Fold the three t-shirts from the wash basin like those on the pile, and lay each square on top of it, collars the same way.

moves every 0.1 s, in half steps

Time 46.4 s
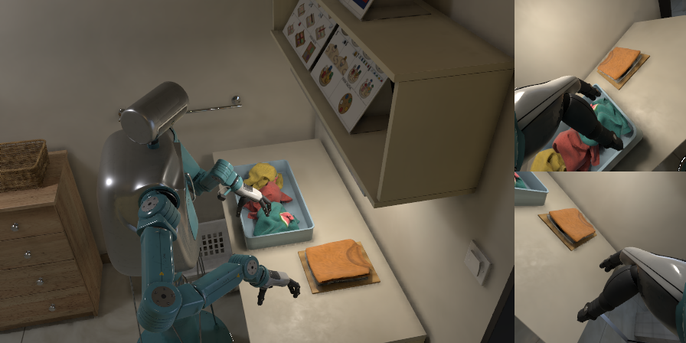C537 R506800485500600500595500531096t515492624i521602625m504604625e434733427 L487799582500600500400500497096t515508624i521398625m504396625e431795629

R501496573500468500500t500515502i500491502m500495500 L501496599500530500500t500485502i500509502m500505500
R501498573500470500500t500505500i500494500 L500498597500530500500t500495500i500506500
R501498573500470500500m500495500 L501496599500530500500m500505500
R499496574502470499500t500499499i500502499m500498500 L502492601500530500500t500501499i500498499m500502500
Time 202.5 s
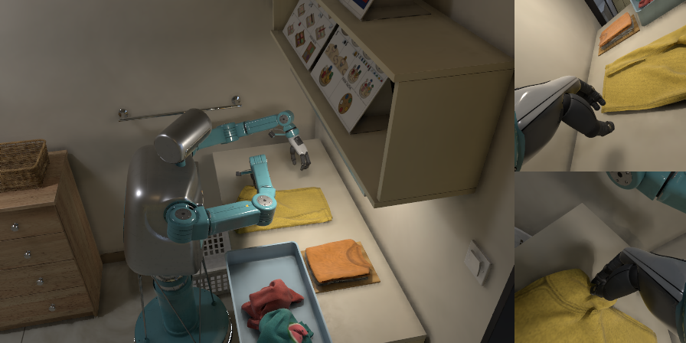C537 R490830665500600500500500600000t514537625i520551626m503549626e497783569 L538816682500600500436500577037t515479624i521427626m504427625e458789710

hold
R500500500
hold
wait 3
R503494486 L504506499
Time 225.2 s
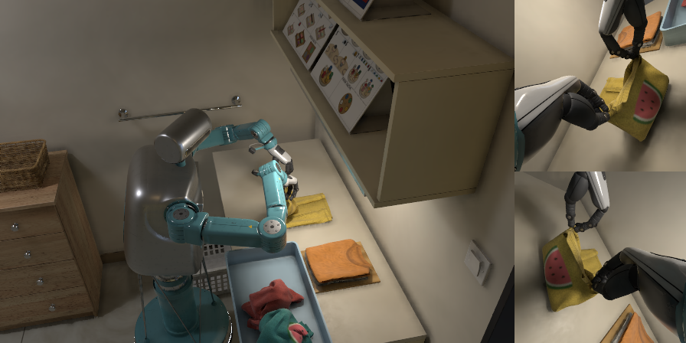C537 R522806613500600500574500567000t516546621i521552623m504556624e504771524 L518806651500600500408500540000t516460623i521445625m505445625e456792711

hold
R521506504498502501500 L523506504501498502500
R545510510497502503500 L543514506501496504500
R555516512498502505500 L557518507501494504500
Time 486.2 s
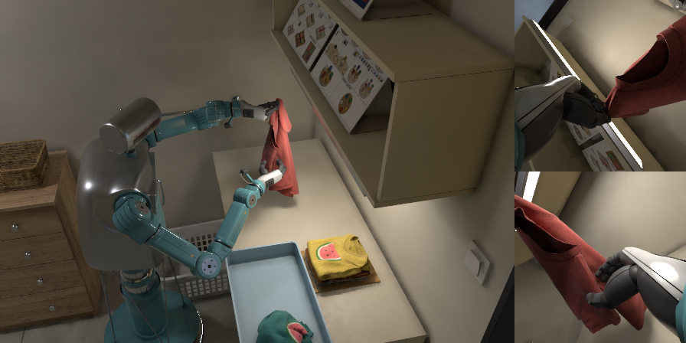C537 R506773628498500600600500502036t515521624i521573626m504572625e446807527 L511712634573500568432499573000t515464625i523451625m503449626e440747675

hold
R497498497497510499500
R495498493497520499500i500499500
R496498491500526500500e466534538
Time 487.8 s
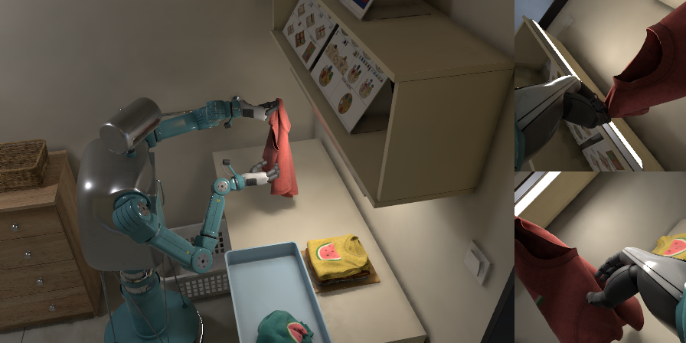C537 R505772623551501586586500449034t516522624i521571626m504571625e435816541 L511712634573500568432499573000t515464625i523451625m503449626e440747675

R495500504500500500500e510492494
R497500503
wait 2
R500500500
hold
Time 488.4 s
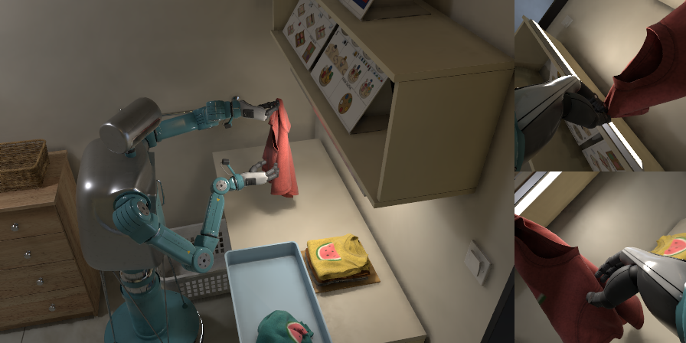C537 R504772623551501586586500449034t516522624i521571626m504571625e437815541 L511712634573500568432499573000t515464625i523451625m503449626e440747675

hold
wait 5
R499500507
R498500512
R497500514
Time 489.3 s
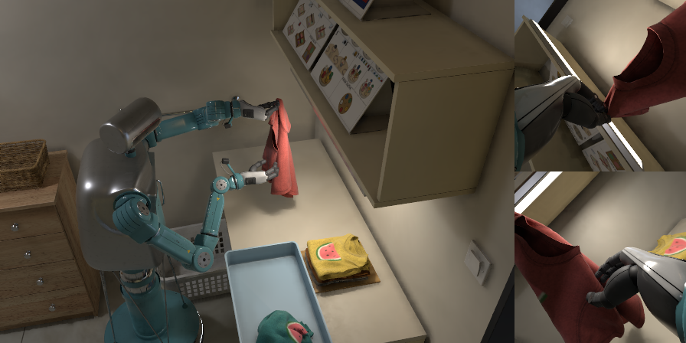C537 R504772625551501586586500449034t516522624i521571626m504571625e436815542 L511712634573500568432499573000t515464625i523451625m503449626e440747675

R497498514
R497498514
R496500512
R496500512502500499500
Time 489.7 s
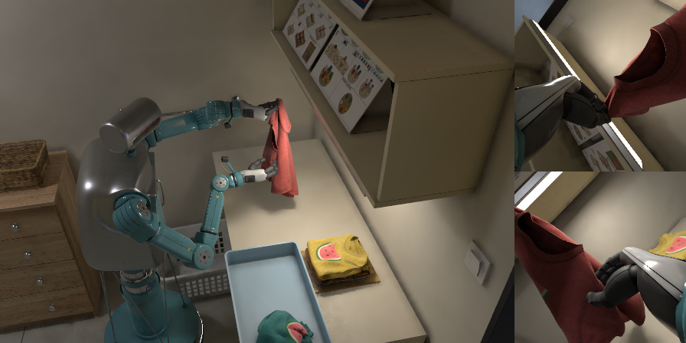C537 R503772628551501586586500449034t516522624i521571626m504571625e436815544 L511712634573500568432499573000t515464625i523451625m503449626e440747675

R497500514
R497500514
R496500512e503496507
hold
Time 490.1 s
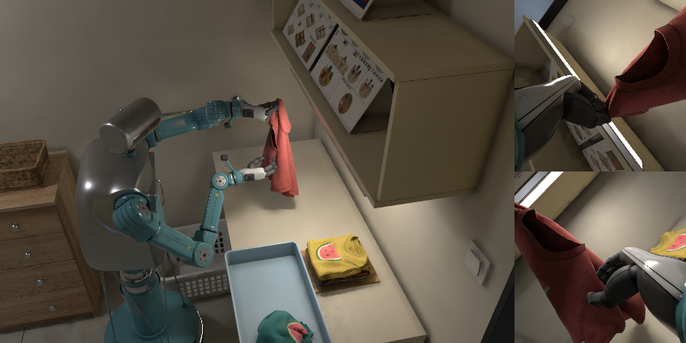C537 R503772630551500586586500449034t516522624i521571626m504571625e436815547 L511712634573500568432499573000t515464625i523451625m503449626e440747675

hold
hold
hold
hold
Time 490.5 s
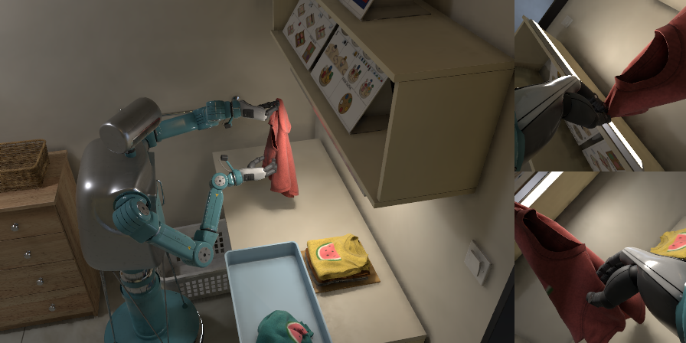C537 R503772630551500586586500449034t516522624i521571626m504571625e436814547 L511712634573500568432499573000t515464625i523451625m503450626e440747675

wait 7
R503500501t500501500i500497500m500498500
R504502500t500502500m500499500
R504500500t500507499i500495499m500498500
R506500500t500504500i500495500m500496500
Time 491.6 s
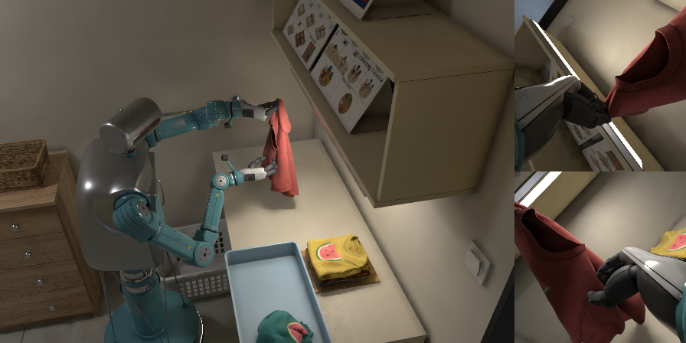C537 R503772630551500586586500449027t516526624i521567625m504570625e436814547 L511712634573500568432499573000t515464625i523451625m503450626e440747675

Rt499503500m500495500
R504500500t499502500i500496500m500495500
R504500500t500503500i500496500m500495500
R506500500i500495500m500495500
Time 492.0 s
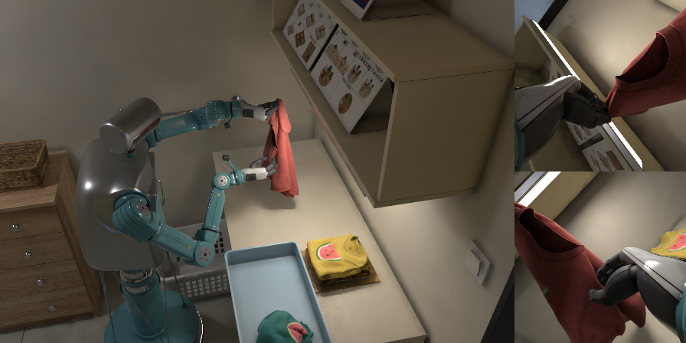C537 R504772630551500586586500449020t515528624i521563625m504564625e437814547 L511712634573500568432499573000t515464625i523451625m503450626e440747675

Rt500503500m500495500
R504500500t500503500i500495500m500495500
R504500500t500503500m500496500
R504500500t500503500i501495500m500495500
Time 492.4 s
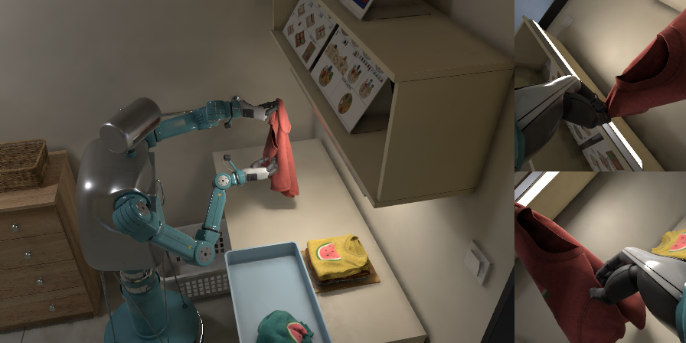C537 R506772630551500586586500449010t515532624i521557626m504558625e437814547 L511712634573500568432499573000t515464625i523451625m503450626e440747675

R506500500t500503500i500494500m500495500
R506500500t500504500i500494500m500495500
Ri500494499m500495500
Rt500504501i500494499m500495500
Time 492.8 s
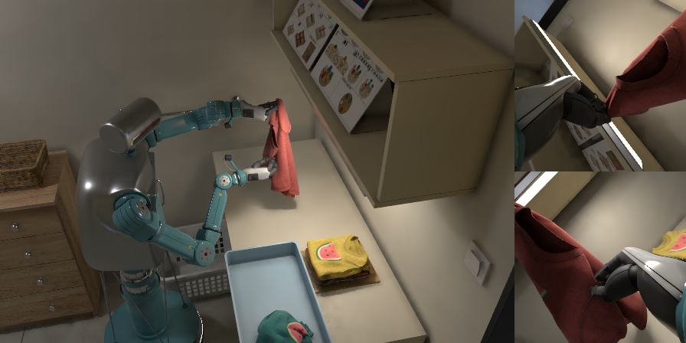C537 R506772630551500586586500449001t515535624i521551626m504552626e437813547 L511712634573500568432499573000t515464625i523451625m503450626e440747675

R500500500t500504501i500495499m500495500
Rt500505500m500495500
Rt500508500
Rt500508499m500498499
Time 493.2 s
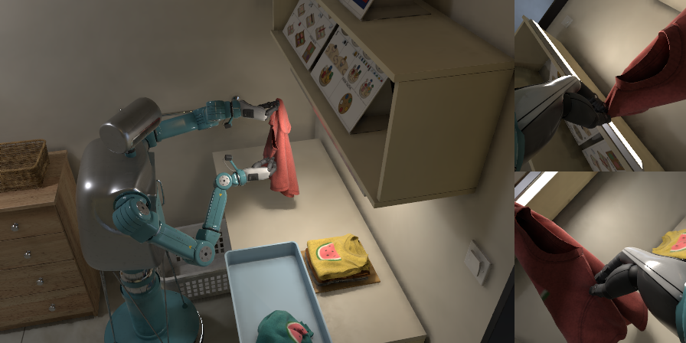C537 R506772630551500586586500449000t515536626i521550625m504548626e437813547 L511712634573500568432499573000t515464625i523451625m503450626e440747675

Rt501513496i499493498m500496498
Rt502520493i499489496m501494497
Rt502522491i498486494m501493496
Rt502521492
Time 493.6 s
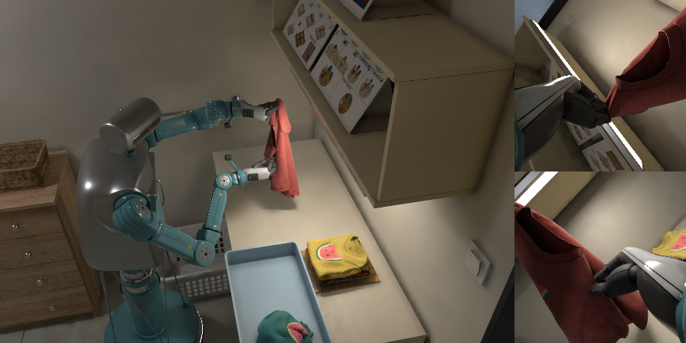C537 R506772630551500586586500449000t515538626i521549625m504547626e437813547 L511712634573500568432499573000t515464625i523451625m503450626e440747675

hold
hold
hold
hold
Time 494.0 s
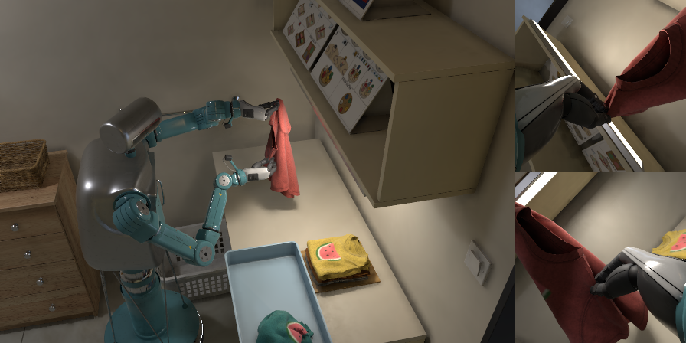C537 R506772630551500586586500449000t514538626i520549625m504547626e437813547 L511712634573500568432499573000t515464625i523451625m503450626e440747675

hold
hold
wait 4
R502496495494492502500 L498500505495500504500
R504492490488484503500 L497502510490498506500
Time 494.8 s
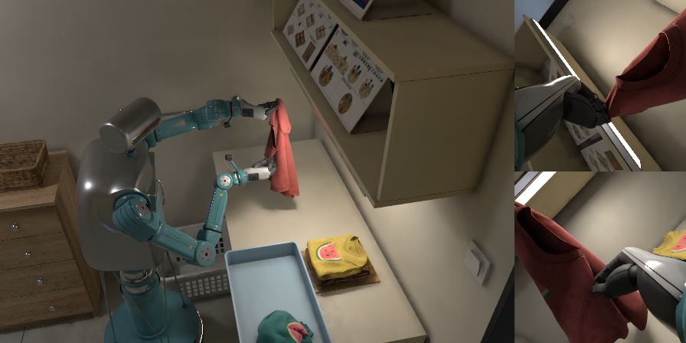C537 R507772630548503588588499452000t514538626i520549625m504547626e438813546 L510712635573502568432500573000t515464625i523451625m503450626e440747675

R505490485486480503500 L497502510489498509500
R505490485486480503500e536474451 L497502510490498508500
R506490487488478503500 L496500510490496508500
R504492488486478503500 L498500512489496509500
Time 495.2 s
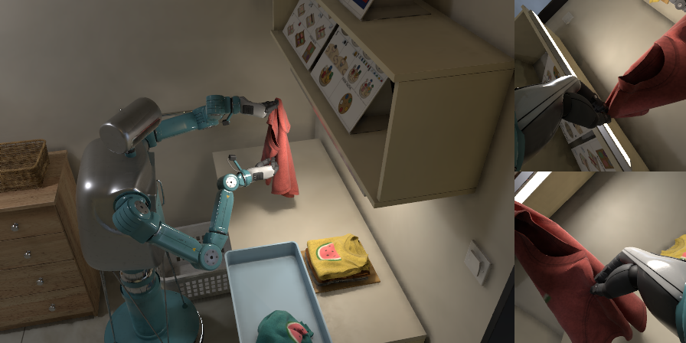C537 R507770627534512593594498466000t514538625i520550625m504547626e445808537 L510713637571512569430501572000t515464625i523451625m503450626e440747675

R506494487486478503500 L498500512489498509500
R506492487486478503500 L498502512490498508500
R506492487486480503500 L496502512490496508500
R504492488486480503500 L496502510490496508500
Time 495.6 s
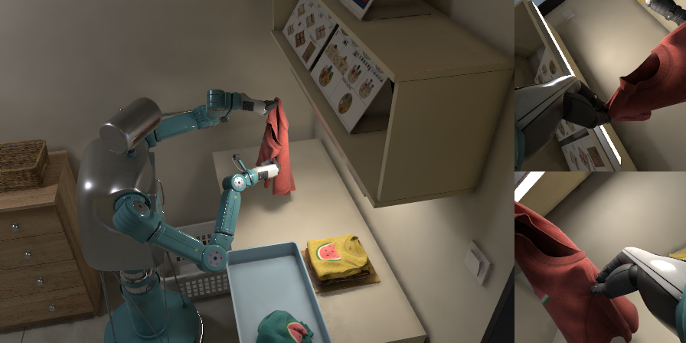C537 R508769625520522596598497480000t514538625i520550625m504547626e451801528 L509714639569522569429502570000t515464625i523451625m503450626e440746674

R504492490486478503500 L497502510490498508500
R504492490486478503500 L498502512489498509500e496488506
R504492490486478503500 L498502512489498509500
R504492490486480503500 L496500510490496508500e494482511
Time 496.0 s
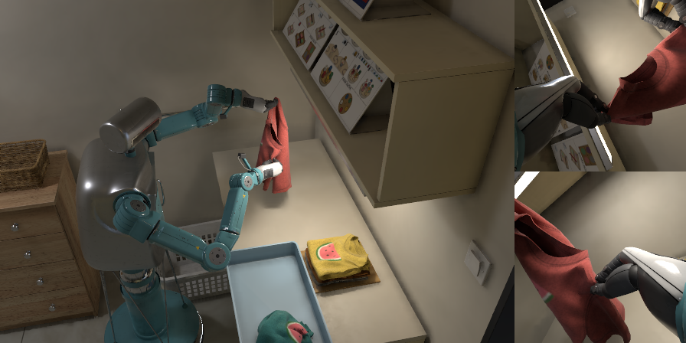C537 R508768623506531595600498494000t514538625i520550625m504547626e456791521 L509714641567530568428503569000t515464625i523451625m503450626e439744675

R506492489486480503500e521450472 L496502512490496508500
R507492491487478505500 L497502514489496509500
R506488489486478503500 L496500512489498509500
R504492488486480503500 L496504512489498509500
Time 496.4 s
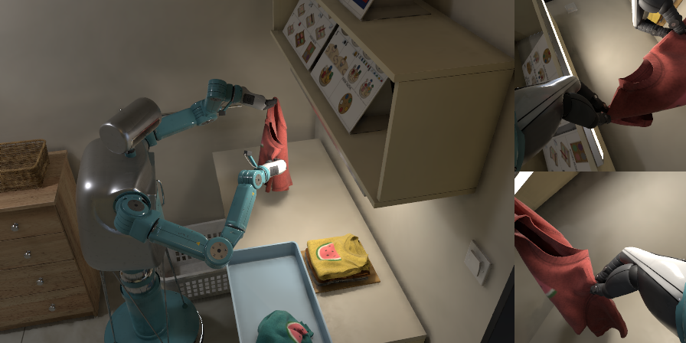C537 R508767621491540591600501509000t514538625i520550625m504547626e460782516 L508715644563539567426504567000t515464625i523451625m503450626e438742676

R504490490485480500500 L497506514486496508500
R504488490484482498500 L495510515483496507500
R504488488483482496500 L494512513481496507500
R506488487483482496500 L497512514480496508500
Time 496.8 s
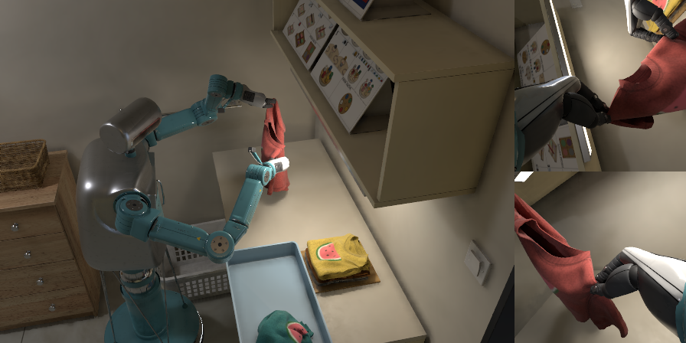C537 R509765618479551583597502524000t514538625i520550625m504547626e462774515 L506718647558552563424508564000t515464625i523451625m503450626e438743677

R506488487481484495500 L497514514480496510500
R506486487481484495500 L496514517482494509500
R506486487483482494500 L496514517481494507500
R506486487483482496500 L496512517480496508500
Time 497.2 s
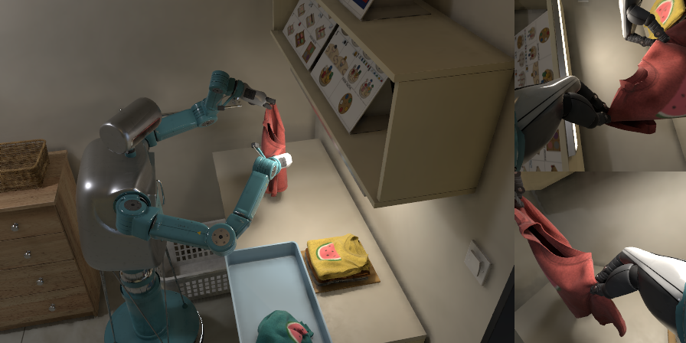C537 R510762615471562573593502536000t514538625i520550625m504547626e464768517 L506721650552564557421512560000t515464625i523451625m503450626e438744678

R504488488483482496500 L496512517480496508500
R504486488481482495500 L497512519481496507500
R506486487481484495500 L496514517481496507500
R506486489483484494500 L496514517481494507500
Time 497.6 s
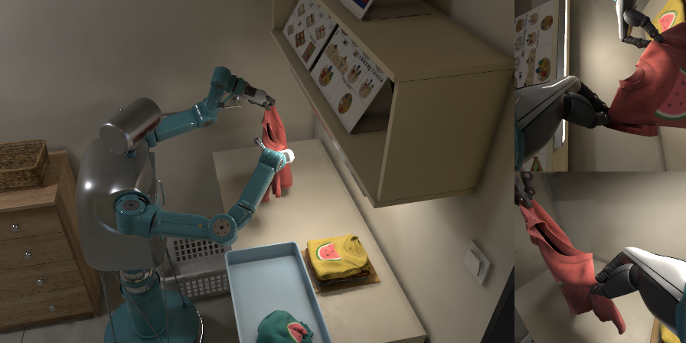C537 R511760611465572560588504547000t514538625i520550625m504547626e466761521 L505724653547574548419515556000t515464625i523451625m503450626e438746680

R506488489483482494500 L495514515480494508500
R506488487483482496500 L497514514480496510500
R504488490481484497500 L497514514480496510500
R504486490483484494500 L497516514481496507500
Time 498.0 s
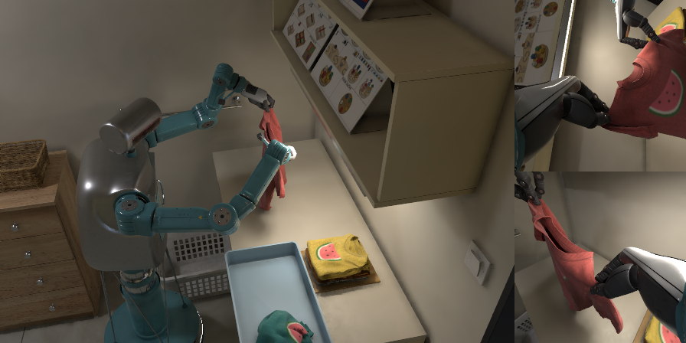C537 R512758609461579548583507555000t514538625i520550625m504547626e466754526 L504727655541582540416517551000t515464625i523451625m503450626e438748681

R503484490483488490500 L497518514479494506500
R501482491484492487500 L499520513478494505500
R499480492483494485500 L498520512475494503500
R500478494484494483500 L496522512475494503500
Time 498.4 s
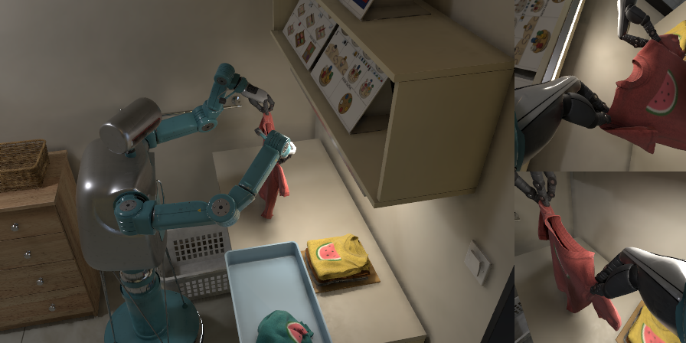C537 R512754606466588534579507561000t514538625i520550625m504547626e466748529 L503732658536590525413523544000t515464625i523451625m503450626e437753683

R500478494484492483500 L496522512475492503500
R500478494485492484500 L496524512475492503500
R500478494483494485500 L496522510475494503500m501507497
R500478494485494484500 L496522510477494503500
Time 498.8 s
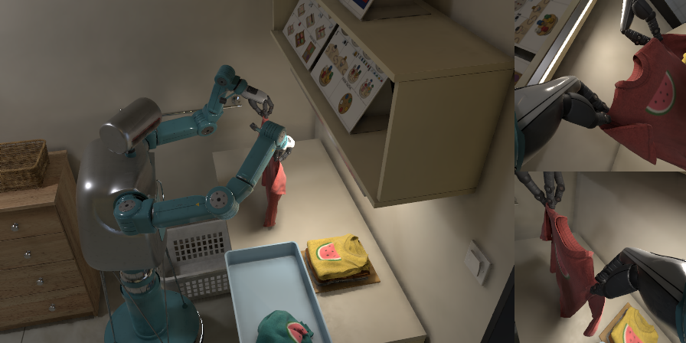C537 R512750604475594522577505564000t514538625i520550625m504547626e466742532 L502737660533594511411527535000t515464626i523452625m503450626e436759685

R500478494485492484500 L496522510477494503500
R501478491485492484500 L496524510475494503500t502478493i497512495
R501480493485494484500 L496524510476492505500
R500482494485494484500 L497522510478494505500t502478492
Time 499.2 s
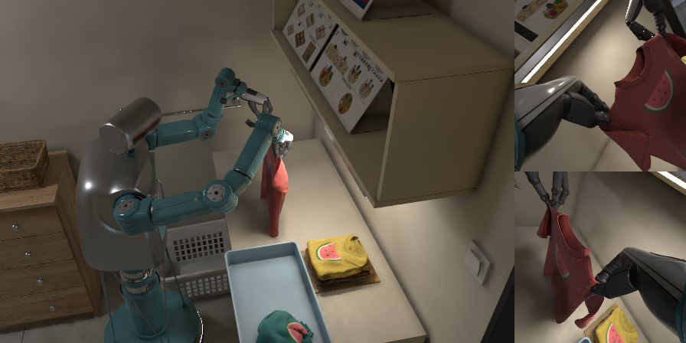C537 R513746603485598511574504567000t514538625i520550625m504547625e464737533 L501742661530595496408530526000t515464626i524452625m503450626e435765686

R500488496490496491500 L498514505486496502500m502507496
hold
hold
hold
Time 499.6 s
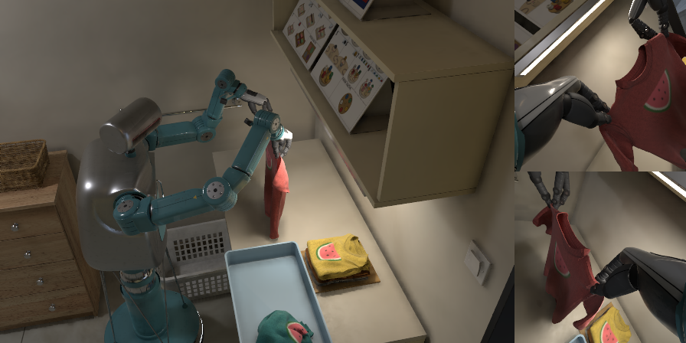C537 R513745602488599507573504568000t514538625i520550625m504547625e464735534 L501743661530595492408531523000t516464626i524452625m505450626e434768686

Lm500508496
hold
hold
hold
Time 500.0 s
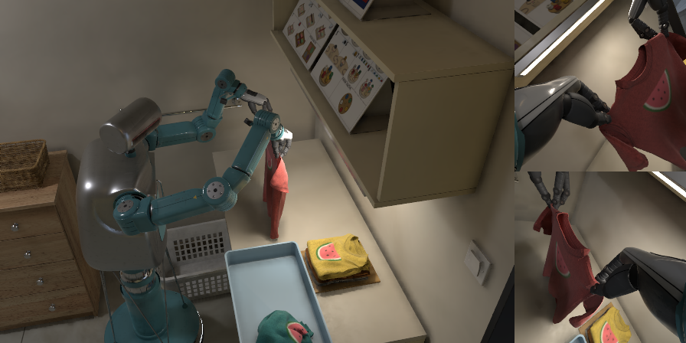C537 R513745602488599507573504568000t514538625i520550625m504547625e464735534 L501743661530595492408531523000t516464626i524452625m504450626e434768686

hold
hold
hold
hold
hold
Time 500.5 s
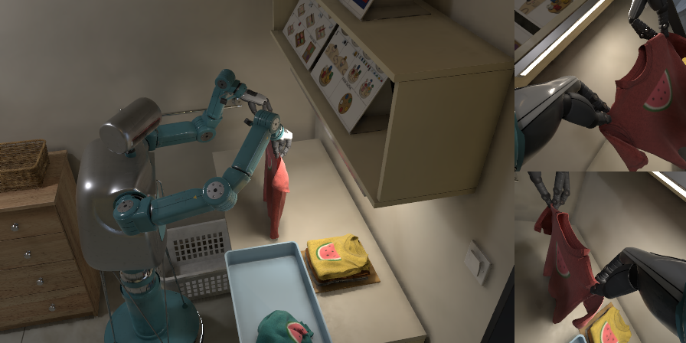C537 R513745602488599507573504568000t514538625i520550625m504547625e464735534 L501743661530595492408531523000t516464626i524452625m504450626e434768686

hold
hold
hold
hold
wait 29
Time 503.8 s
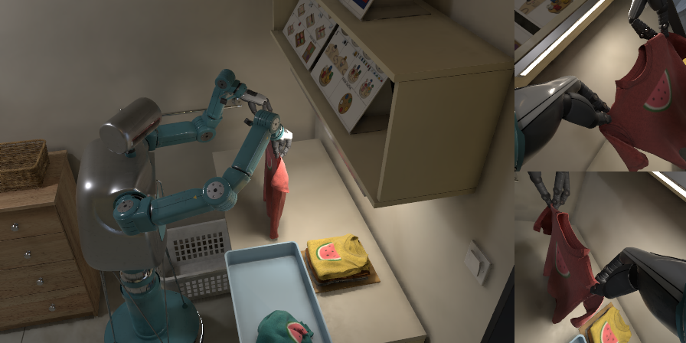C537 R513745602488599507573504568000t514538625i520550625m504547625e464735534 L501743661530595492408531523000t516464626i524452625m504450626e434768686

R499496498506506487500 L501496502499498496500
R499490498510510477500e502512452 L503494501499496492500
R499488496512512471500 L502494499498496490500
R499490496512514471500 L503494501497496488500
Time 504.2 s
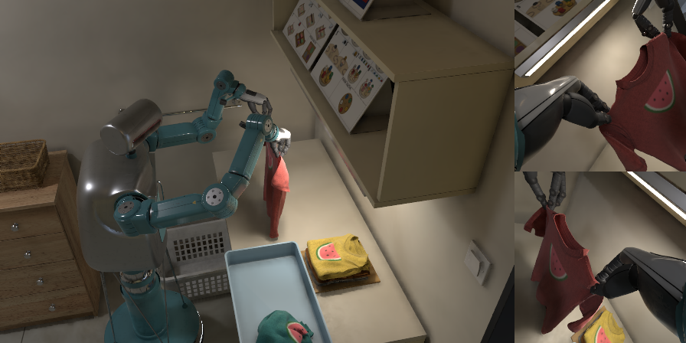C537 R513743602502599513577490564000t514538625i520550625m504547625e464737527 L501743661534594492409535521000t516464626i524452625m504450626e434770687

R497488499514514471500 L501492504497494488500
R496490500514512471500 L501494502497494488500
R499492498514512471500 L503494501498496490500
R501494497512512471500 L503494503498496490500
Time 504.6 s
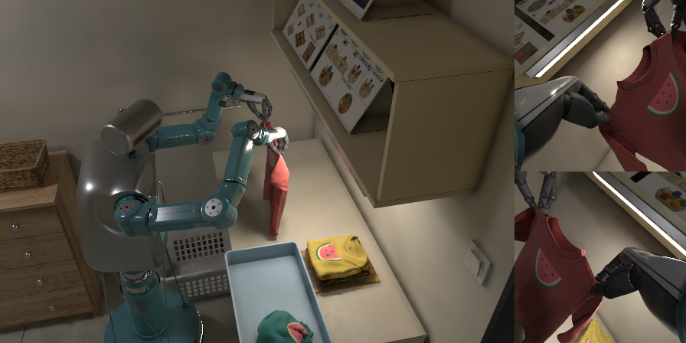C537 R514741602525595521578467554000t514538625i520550625m504547625e464741518 L502741662543590492412543517000t516464626i524452625m504450626e434772687

R502494499512512471500 L506494504497494488500
R504494500512512471500 L508494503498494486500
R514492503515508472500 L517494506497496482500
R525494503516502474500 L525496507497500475500
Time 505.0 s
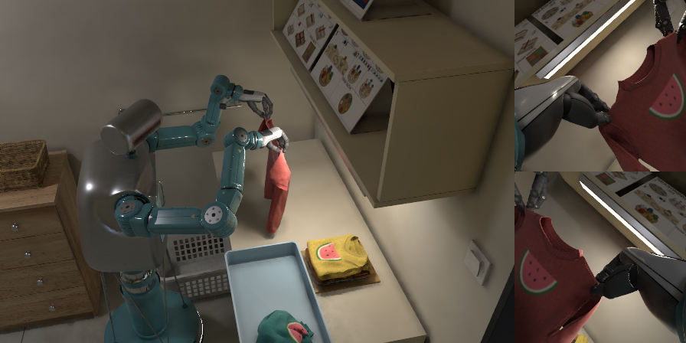C537 R515739602543586526574450545000t515538625i520550625m504547625e464745514 L504739663550586492415551514000t516464626i524452625m504450626e433775687

R530496505516500474500 L531498507495500472500
R533496506516500474500 L533498506494500470500
R535496505516500474500e497530493 L535496507496500469500e481536490
R536496505516500474500 L535496507496500469500
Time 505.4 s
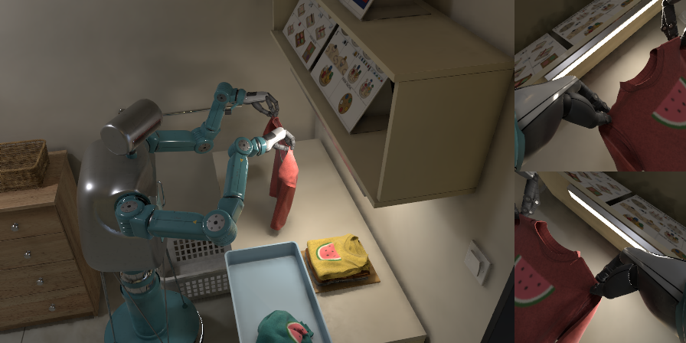C537 R523738604560572536562430537000t515538625i520550625m504547625e464751512 L512738664568572489429569511000t516464626i524452625m504450626e430783686

R536496505515500472500 L535496507496500469500
R542502507516500474500 L540504508495500472500
R552502511513500480500 L550502512495500476500
R556502512509500485500 L557500514498500484500
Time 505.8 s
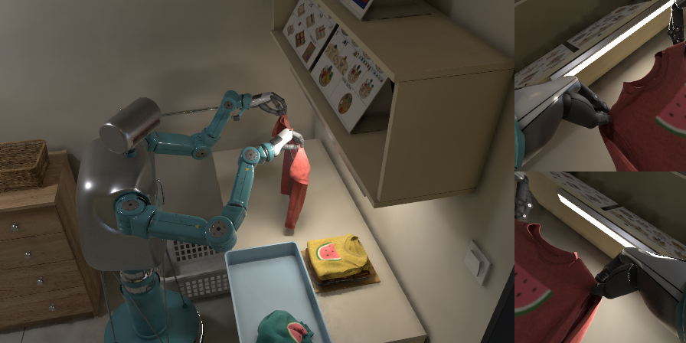C537 R533737605571557543548418529000t515537626i520549625m504547625e464759514 L521737666581557487444582509000t516465626i524452625m504451626e428788683

R559502513506500489500 L561500512499500487500
R563502511506500489500 L565504511497500488500
R565504511506500489500e506510536 L565506511497500486500
R565504511506500489500 L565506512499500487500
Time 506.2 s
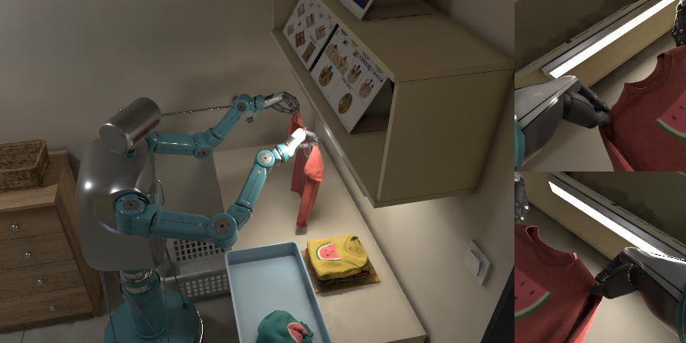C537 R546737608575549545542413526000t515537626i520549625m504547625e466762521 L535738668586550486451587508000t516465626i524452625m504451626e431785681

R565502511506500489500 L565504512499498487500
R567502510508500488500 L566504514497498488500
R567504510508500488500 L565506511497500488500
R565504511506502489500 L563504511499500487500
